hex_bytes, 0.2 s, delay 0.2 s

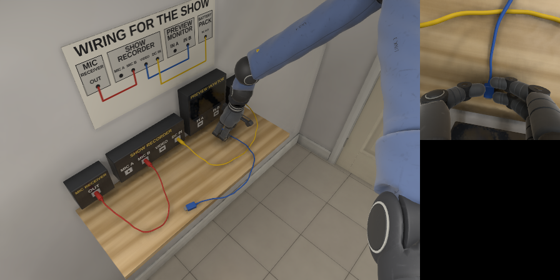R 65 840 848, -16 97 21, -63 7 -77, 10, tips 0 -20 158, 15 9 161, -15 16 160. Base. Camera 850, 0 72 69, 100 0 0

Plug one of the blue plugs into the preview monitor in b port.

7F37FA7D4800800800FFF8008147FB8007F47FA8007F4801800800800
